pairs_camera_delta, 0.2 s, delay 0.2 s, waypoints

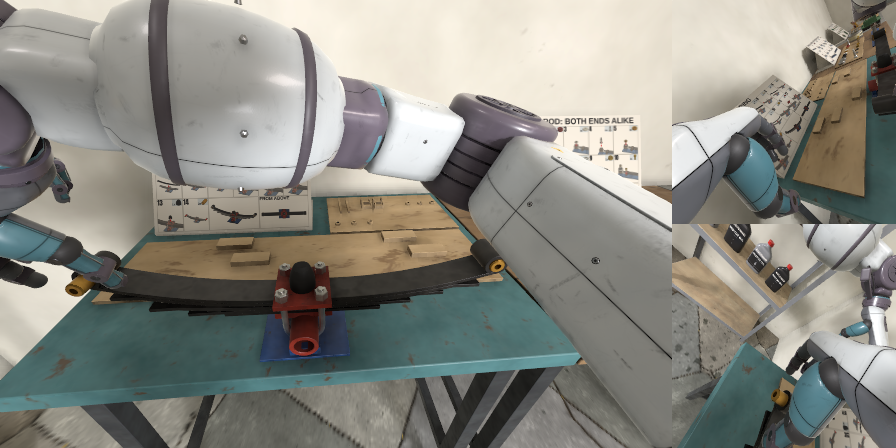R -337 67 326, 9 66 74, -99 2 10, 62, tips 21 1 153, 21 114 155, 9 54 93. L -529 -35 451, 19 73 66, -69 57 -45, 57, tips 21 -19 153, 30 -97 155, 6 -96 155. Base. Head -4 31. Camera 388, 0 -86 -52

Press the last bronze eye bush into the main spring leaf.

R: position x=-2 y=-4 z=+2 rotation rx=-2.0 ry=+11.3 rz=+10.0 grip=-1 thumb thumb_x=+0 thumb_y=-1 thumb_z=+0 index index_x=+0 index_y=+0 index_z=+0 middle middle_x=+0 middle_y=+0 middle_z=+0 | L: position x=+0 y=+0 z=+0 grip=-1 thumb thumb_x=+0 thumb_y=+0 thumb_z=+0 index index_x=+0 index_y=-1 index_z=+0 middle middle_x=+0 middle_y=+0 middle_z=+0 | base forward=+0 left=+0 turn_left=+0.0
